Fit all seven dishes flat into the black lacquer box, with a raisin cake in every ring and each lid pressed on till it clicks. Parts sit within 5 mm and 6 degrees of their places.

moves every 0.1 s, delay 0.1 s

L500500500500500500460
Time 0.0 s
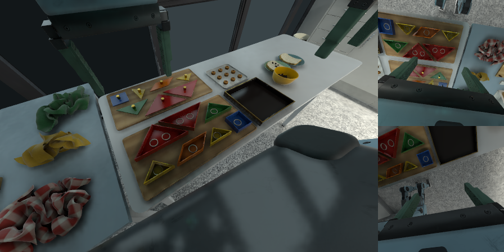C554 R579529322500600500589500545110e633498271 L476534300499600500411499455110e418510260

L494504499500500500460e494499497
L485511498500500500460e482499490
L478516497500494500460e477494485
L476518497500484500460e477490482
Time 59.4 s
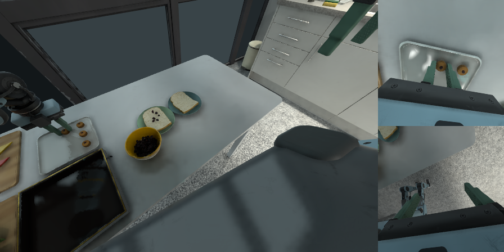C554 R579528321500600500589500545110e632498270 L374605320500600500580500560025e389541245

L500500499500500500497
hold
L500498500
L500488500
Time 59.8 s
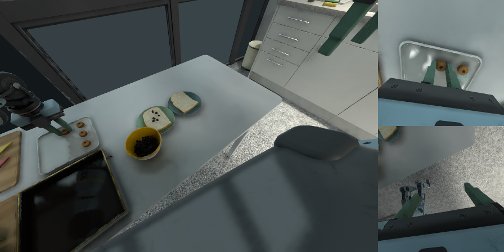C554 R579528321500600500589500545110e632498270 L374604319500600500580500560024e389540244

L499476498
L495471488
L490473475
L483483461
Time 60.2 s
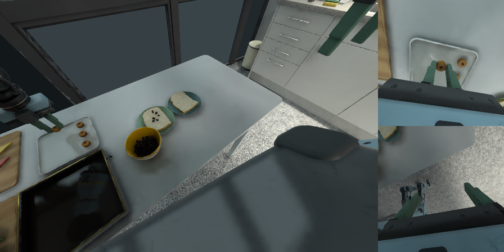C554 R579528321500600500589500545110e632498270 L372594314500600500580500560024e384535238

L480493452500500500500
L479499448
L479499448e479494448
L480499449e484495449
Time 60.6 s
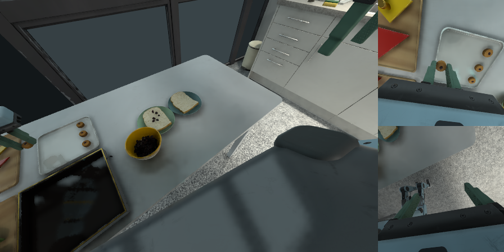C554 R579528321500600500589500545110e632498270 L362592290500600501580500560024e372532216

L480500449
L479500448
L479500448
L479499449500500501500
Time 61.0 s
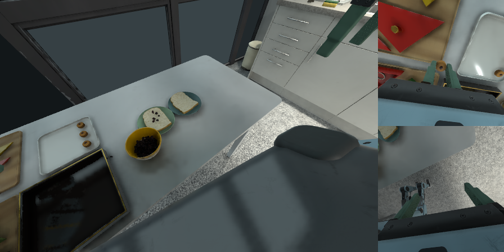C554 R579529321500600500589500545110e633498271 L353593267500600500580500560024e368533194

L479500449
L479500449
L479500449
L479499449
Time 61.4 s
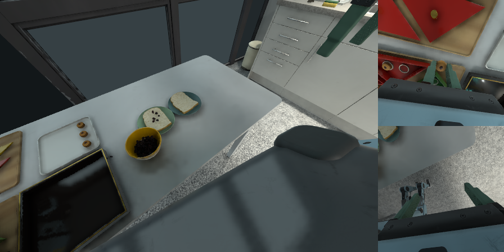C554 R579529321500600500589500545110e633498271 L345593248500600501580500560024e369536174

L480500450
L481502452
L483505458
L487510470
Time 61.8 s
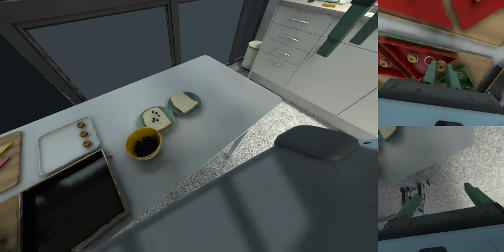C554 R579529321500600500589500545110e633498271 L336595225500600501580500560024e373538159

L493513484
L497509494
L499503498
hold
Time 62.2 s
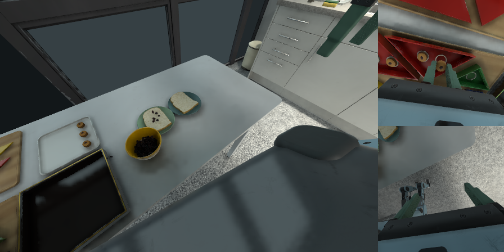C554 R579529321500600500589500545110e633498271 L335598223500600500580500560024e374538156

hold
L500506501
L500511501
L500513500
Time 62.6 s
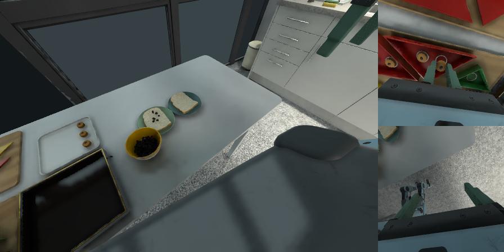C554 R579529321500600500589500545110e633498271 L335600223500600500580500560024e374539156

L500513500
L500511500
L500508500
L500504500
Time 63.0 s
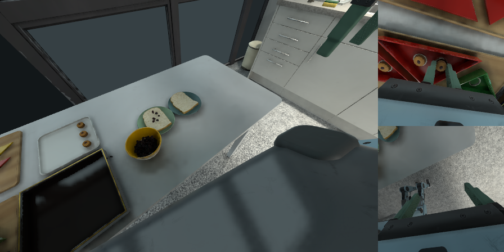C554 R579529321500600500589500545110e633498271 L335605223500600500580500560024e374539157

hold
L500500500
hold
L500500500500500500505
hold
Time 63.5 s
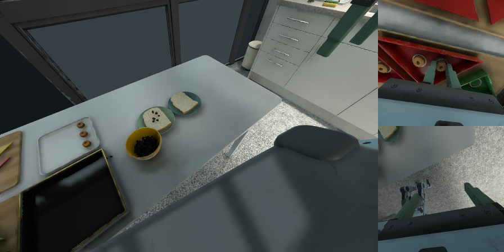C554 R579529321500600500589500545110e633498271 L335605223500600500580500560029e374539157

L500498500
L500488501
L503478503
L512476514
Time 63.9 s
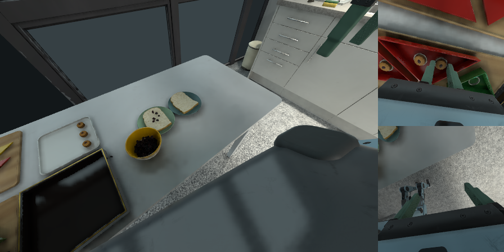C554 R579529321500600500589500545110e633498271 L336599224500600500580500560029e374539157

L522480526
L530489536
L534496541
L535500542
